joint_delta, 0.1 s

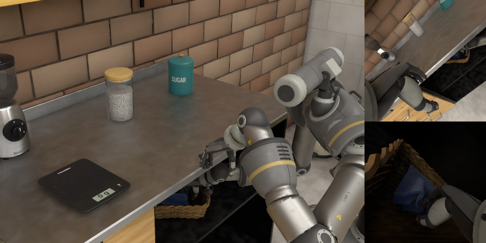R joints 38 16 0 101 -18 -53 38, 664 -341 32, 14 -19 -97, 88 -43 21, 23, tips 13 21 105, 18 57 105, 4 57 105, -10 58 102, -23 60 92. L joints 117 52 -43 131 83 -89 28, 620 119 462, 0 0 -100, -71 71 0, 57, tips 13 -5 104, 17 -75 106, 3 -74 106, -11 -75 102, -24 -77 91. Torso joints 50. Camera 794 1092 1093, -6 -89 -45, -100 7 1

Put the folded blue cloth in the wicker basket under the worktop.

R503500502494499509503490t500505500i500495500m500495500r500494500l500495500 L500500500500500500500501t500500500i500500500
